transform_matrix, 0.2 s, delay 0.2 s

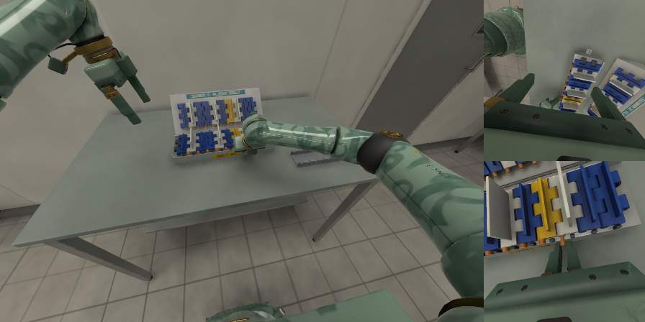R 639 -129 903, 57 2 -82, 2 -100 -1, 10. L 617 175 1128, 0 -21 -98, 100 0 0, 110. Base. Head -11 46. Camera 158 -16 1343, 68 -14 -72, -20 -98 0
right matrix: 0.821 0.015 0.571 0.639 0.004 -1.000 0.020 -0.129 0.571 -0.014 -0.821 0.903; gripper: 0.010
left matrix: 0.004 1.000 0.004 0.617 0.979 -0.003 -0.206 0.175 -0.206 0.005 -0.979 1.128; gripper: 0.110
base: 0.000 0.000 0.000
head: -0.199 0.800

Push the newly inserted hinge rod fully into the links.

right matrix: 0.822 0.015 0.570 0.635 0.008 -1.000 0.015 -0.128 0.570 -0.008 -0.822 0.904; gripper: 0.025
head: -0.196 0.800
